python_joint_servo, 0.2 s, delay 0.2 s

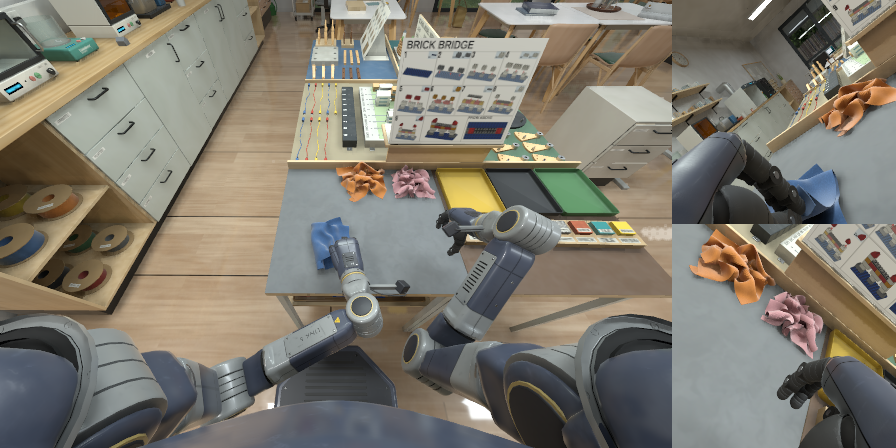R joints -7 16 36 119 9 -99 -26, 431 -303 124, 0 1 -100, 100 0 0, 70, tips 15 4 124, 24 89 125, 6 89 125, -10 40 66, -21 39 60. L joints -40 5 -25 93 -67 -80 78, 426 -31 66, 55 11 -83, -81 -16 -56, 0, tips 15 -40 125, 24 -47 125, 8 -50 126, -10 -43 56, -22 -42 51. Torso joints 534. Base. Head 0 54. Camera 105 -1 645, 58 0 -81, 0 -100 0
right.servo_j([-0.129, 0.273, 0.631, 2.071, 0.158, -1.721, -0.461])
right.gripper.move(0.070)
right.move_thumb(0.015, 0.004, 0.124)
right.move_index(0.024, 0.089, 0.125)
right.move_middle(0.006, 0.089, 0.125)
right.move_ring(-0.010, 0.040, 0.066)
right.move_little(-0.021, 0.039, 0.060)
left.servo_j([-0.699, 0.093, -0.434, 1.622, -1.171, -1.395, 1.366])
left.gripper.move(0.000)
left.move_thumb(0.015, -0.040, 0.125)
left.move_index(0.024, -0.047, 0.125)
left.move_middle(0.008, -0.050, 0.126)
left.move_ring(-0.010, -0.043, 0.056)
left.move_little(-0.022, -0.042, 0.051)
torso.move(0.534)
base.move(0.000, 0.000, 0.000)
head.move(0.001, 0.949)

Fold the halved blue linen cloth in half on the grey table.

right.move_index(0.024, 0.090, 0.125)
left.servo_j([-0.699, 0.079, -0.438, 1.602, -1.208, -1.382, 1.400])
left.move_thumb(0.017, -0.058, 0.118)
left.move_index(0.021, -0.041, 0.122)
left.move_middle(0.006, -0.041, 0.122)
left.move_little(-0.021, -0.041, 0.052)
